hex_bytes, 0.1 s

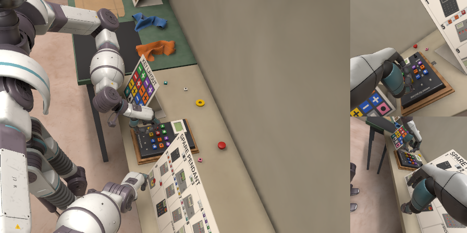R -136 1217 699, 2 100 6, 37 -6 93, 70, tips 21 13 153, 30 103 155, 6 104 155. L -100 1220 1022, 17 98 3, -96 17 -21, 3, tips 24 -40 134, 28 -72 136, 9 -56 80. Base. Camera 2094, 1 74 67, 100 -1 0

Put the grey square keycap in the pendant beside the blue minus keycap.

80080080080080080069A80080080080080080080080080085185888A8197FE7E0FED800800800800800800800800800800800800
